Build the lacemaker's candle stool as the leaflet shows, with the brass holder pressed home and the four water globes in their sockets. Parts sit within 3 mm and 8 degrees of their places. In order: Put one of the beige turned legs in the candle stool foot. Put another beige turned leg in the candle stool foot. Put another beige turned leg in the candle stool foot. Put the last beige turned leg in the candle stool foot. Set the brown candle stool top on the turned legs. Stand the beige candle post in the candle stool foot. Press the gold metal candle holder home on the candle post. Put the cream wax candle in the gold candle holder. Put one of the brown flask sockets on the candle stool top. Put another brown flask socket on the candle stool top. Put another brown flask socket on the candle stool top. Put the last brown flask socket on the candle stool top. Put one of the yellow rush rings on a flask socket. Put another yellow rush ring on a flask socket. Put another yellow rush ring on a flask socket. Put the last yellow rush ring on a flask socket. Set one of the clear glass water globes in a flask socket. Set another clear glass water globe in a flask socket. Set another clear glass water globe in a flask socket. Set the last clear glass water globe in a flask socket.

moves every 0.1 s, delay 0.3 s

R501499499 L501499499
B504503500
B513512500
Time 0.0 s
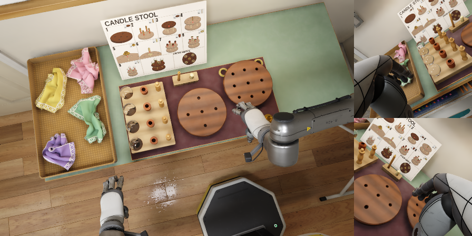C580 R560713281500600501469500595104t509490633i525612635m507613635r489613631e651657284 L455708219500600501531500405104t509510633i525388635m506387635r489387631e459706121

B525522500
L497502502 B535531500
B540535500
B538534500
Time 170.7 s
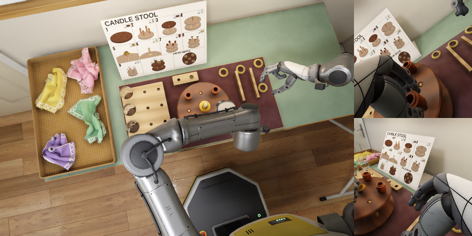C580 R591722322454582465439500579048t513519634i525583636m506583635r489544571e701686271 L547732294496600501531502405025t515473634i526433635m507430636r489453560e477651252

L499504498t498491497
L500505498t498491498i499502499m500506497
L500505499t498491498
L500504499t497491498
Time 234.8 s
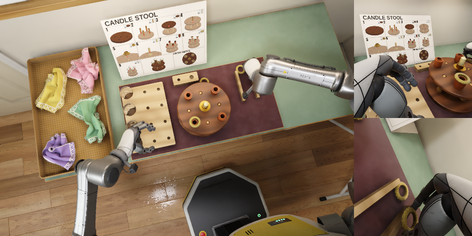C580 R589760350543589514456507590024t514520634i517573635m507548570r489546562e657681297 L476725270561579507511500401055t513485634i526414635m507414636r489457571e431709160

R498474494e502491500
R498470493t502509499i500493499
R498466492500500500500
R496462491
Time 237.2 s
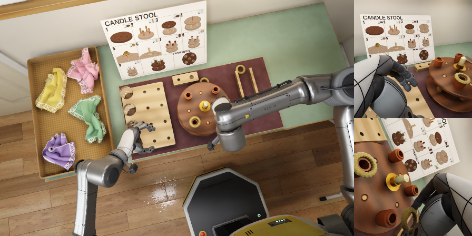C580 R548725297543589514456506590024t514521634i516574636m507548570r489546562e615655298 L475725270561579507511500401055t513485634i526414635m507414636r489457571e431709160

hold
hold
hold
hold
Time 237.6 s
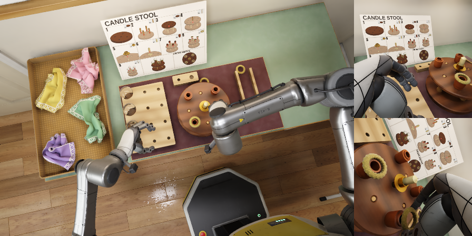C580 R546728294543589514456507590024t514521634i517574636m507548570r489546562e612654297 L476725270561579507511500401055t513485634i526414635m507414636r489457571e431709160

R501502499499500499500
R501505499498500497500
R501506499498500497500
R501505499
R501503499
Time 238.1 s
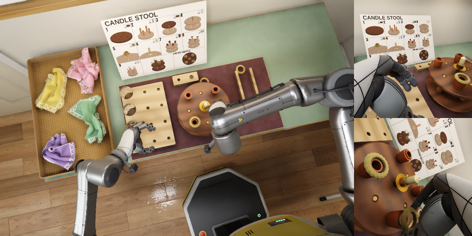C580 R546730294544589513456508590024t514521634i517574636m507548570r489546562e612655297 L476725270561579507511500401055t513485634i526414635m507414636r489457571e431709160

R502503499
R502503499
R501503499
hold
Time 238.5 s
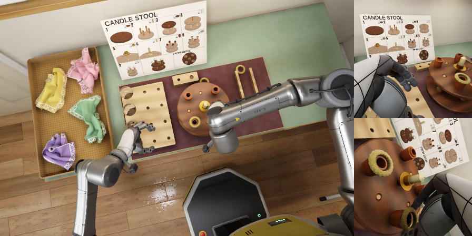C580 R546732294546588512457510589024t514521634i517574636m507548570r489546562e610656297 L476725270561579507511500401055t513485634i526414635m507414636r489457571e431709160

hold
hold
Rt500504499i500496499
Rt500499500i500499500
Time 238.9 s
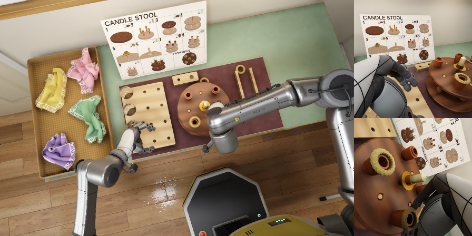C580 R546733294546588512456510589024t514521634i517573636m507548570r489546562e610657297 L476725270561579507511500401055t513485634i526414635m507414636r489457571e431709160

Ri500501500
hold
Rt500499500i500501500
Ri500501500
Rt499495500i500505500
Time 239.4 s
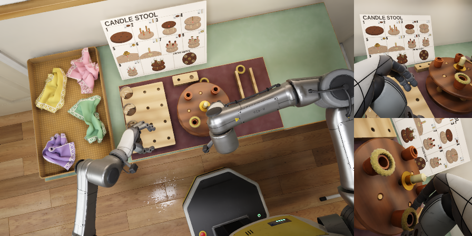C580 R546733294545588512456510589026t513519634i516574636m507548570r489546562e610657297 L476725270561579507511500401055t513485634i526414635m507414636r489457571e431709160

Rt499494500i500511500m500499505r500498504
Rt499496500m500500507r500498507
Rt500499500m500500507r500498507
Rt500502500m500500505r500499505
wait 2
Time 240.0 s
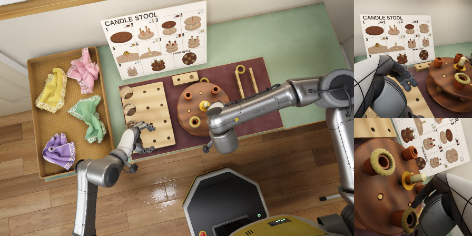C580 R546733294545588512456510589036t512513634i516585636m507547575r490544566e610657297 L476725270561579507511500401055t513485634i526414635m507414636r489457571e431709160

Rt500501500
hold
Rm500500501
R502498499
R502495499
R501489499
R501483499
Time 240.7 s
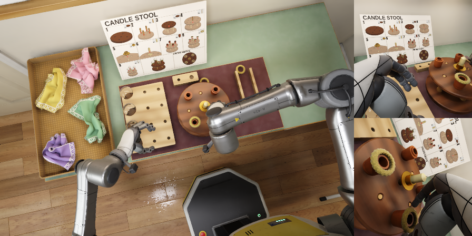C580 R546733294545588512456510589035t513515634i516586636m507547580r490543571e610657297 L476725270561579507511500401055t513485634i526414635m507414636r489457571e431709160

R504479503
R509477510
R516481520500500501500
R523491530499500503500
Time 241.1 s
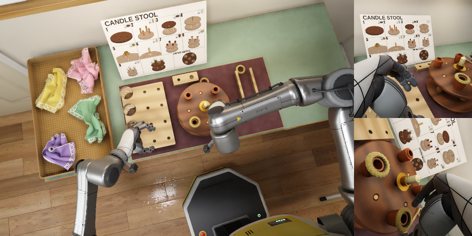C580 R546728294545588512456510589035t513515634i516586636m507547580r490543571e611654297 L476725270561579507511500401055t513485634i526414635m507414636r489457571e431709160

R527499537499500505500
R529501539498499506500
R529501539498499507500
R530501539498500509500
